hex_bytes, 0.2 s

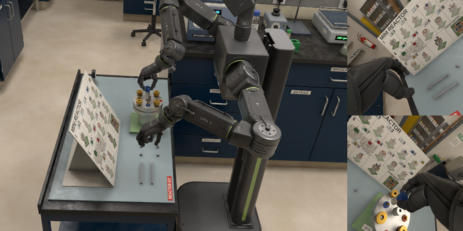R -34 913 1496, -1 100 1, -100 -1 -4, 17, tips 13 24 104, 19 53 105, 5 54 105, -9 36 47, -18 35 43. L -9 940 1163, 0 100 0, 100 0 4, 33, tips 12 -17 104, 20 -62 106, 5 -62 105, -8 -34 55, -18 -33 50. Base. Camera 1146, 5 57 82, 100 -8 0

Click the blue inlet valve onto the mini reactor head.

80B7F581E800800800F957F57F880C800800800800800800800800800800800800800800800800800800998800800800800800800800800800800800800800800800800800800
